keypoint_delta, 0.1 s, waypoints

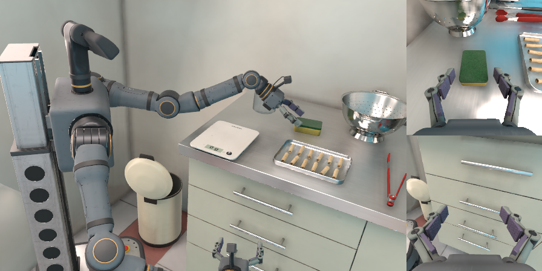R 151 825 822, 25 7 97, 96 -13 -24, 106. L 383 589 1220, 81 52 -26, -30 0 -95, 84. Camera 1543, 2 49 87, 100 -5 0

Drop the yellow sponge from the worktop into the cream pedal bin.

R499499500500500501500499501 L508522497501499500501499500
